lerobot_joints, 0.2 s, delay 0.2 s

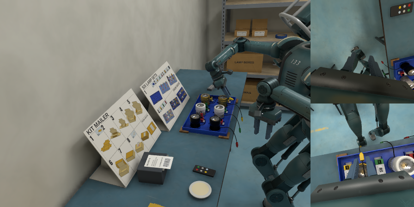R joints 91 46 -101 99 -64 92 64, 376 -189 894, -47 13 -87, 23 97 2, 22. L joints 69 85 -55 132 -82 102 92, 310 335 979, 0 0 -100, 70 -71 0, 39. Torso joints 354. Base. Camera 576 1215 1605, 16 -87 -47, -99 -13 -10
{"right_j1.pos": 90.9, "right_j2.pos": 46.0, "right_j3.pos": -100.8, "right_j4.pos": 98.7, "right_j5.pos": -63.9, "right_j6.pos": 91.5, "right_j7.pos": 63.9, "right_grip.pos": 20, "left_j1.pos": 69.3, "left_j2.pos": 84.7, "left_j3.pos": -55.4, "left_j4.pos": 131.6, "left_j5.pos": -82.0, "left_j6.pos": 101.8, "left_j7.pos": 91.9, "left_grip.pos": 35, "t1.pos": 353.7, "forward.pos": 0.0, "left.pos": 0.0, "turn_left.pos": 0.0}

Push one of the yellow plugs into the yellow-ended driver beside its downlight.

{"right_j1.pos": 89.2, "right_j2.pos": 46.6, "right_j3.pos": -101.6, "right_j4.pos": 100.4, "right_j5.pos": -65.5, "right_j6.pos": 89.3, "right_j7.pos": 64.4, "right_grip.pos": 20, "left_j1.pos": 69.3, "left_j2.pos": 84.7, "left_j3.pos": -55.4, "left_j4.pos": 131.6, "left_j5.pos": -82.0, "left_j6.pos": 101.8, "left_j7.pos": 91.9, "left_grip.pos": 35, "t1.pos": 353.7, "forward.pos": 0.0, "left.pos": 0.0, "turn_left.pos": 0.0}
